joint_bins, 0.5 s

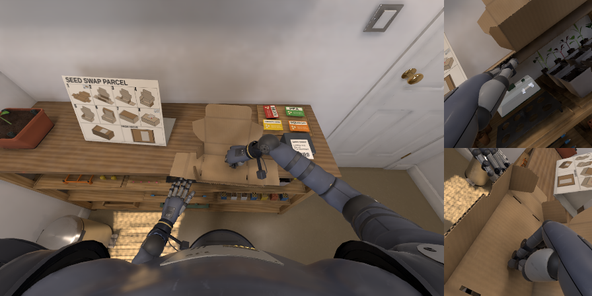R joints 28 31 -50 102 59 -62 -41, 448 -54 836, 12 0 -99, 12 99 1, 0, tips 11 49 122, 20 43 123, 4 52 125, -13 51 122, -28 53 110. L joints -40 9 -7 103 -34 10 38, 323 162 741, 53 -19 -83, -81 18 -56, 27, tips 55 -104 74, 26 -141 100, 4 -150 106, -18 -145 97, -40 -123 85. Torso joints 765. Base. Head 0 56. Camera 119 0 1465, 56 0 -83, 0 -100 0

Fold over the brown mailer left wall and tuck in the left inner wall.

128 128 128 128 128 128 128 0 129 128 128 128 128 128 128 127 128 128 128 128 128 128 128 126 136 126 137 126 121 127 71 128 128 128 128 128 128 128 128 128 128 128 128 128 128 128 128 128 128 128 128 128
